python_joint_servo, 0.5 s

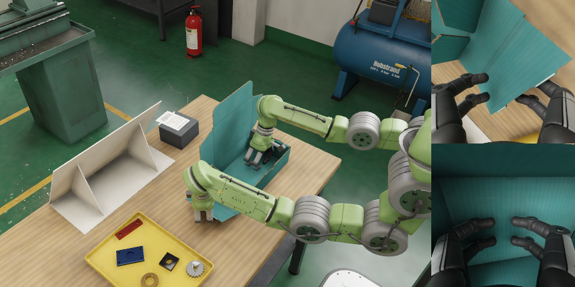R joints -17 16 52 29 48 -117 -34, 582 0 3, 1 16 -99, -3 99 16, 23, tips 18 -19 130, 18 20 131, -18 20 130, -18 -19 130. L joints 20 6 57 42 64 -123 -23, 591 292 35, 21 -30 -93, -60 72 -36, 44, tips 19 30 131, 18 -30 130, -18 -30 130, -18 28 130. Torso joints 667. Base. Camera 74 872 1018, 47 -57 -67, -77 -63 0
right.servo_j([-0.301, 0.283, 0.915, 0.515, 0.836, -2.034, -0.598])
right.gripper.move(0.023)
right.move_thumb(0.018, -0.019, 0.130)
right.move_index(0.018, 0.020, 0.131)
right.move_middle(-0.018, 0.020, 0.130)
right.move_ring(-0.018, -0.019, 0.130)
left.servo_j([0.352, 0.103, 1.003, 0.738, 1.109, -2.150, -0.410])
left.gripper.move(0.044)
left.move_thumb(0.019, 0.030, 0.131)
left.move_index(0.018, -0.030, 0.130)
left.move_middle(-0.018, -0.030, 0.130)
left.move_ring(-0.018, 0.028, 0.130)
torso.move(0.667)
base.move(0.000, 0.000, 0.000)

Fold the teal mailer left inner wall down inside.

right.servo_j([-0.298, 0.284, 0.894, 0.513, 0.838, -2.013, -0.615])
right.gripper.move(0.027)
right.move_thumb(0.019, -0.023, 0.134)
right.move_index(0.018, 0.020, 0.130)
right.move_ring(-0.018, -0.025, 0.134)
left.servo_j([0.374, 0.232, 0.962, 0.590, 1.331, -2.350, -0.667])
left.gripper.move(0.043)
left.move_thumb(0.018, 0.030, 0.130)
left.move_index(0.018, -0.030, 0.131)
left.move_middle(-0.018, -0.030, 0.131)
left.move_ring(-0.018, 0.029, 0.131)
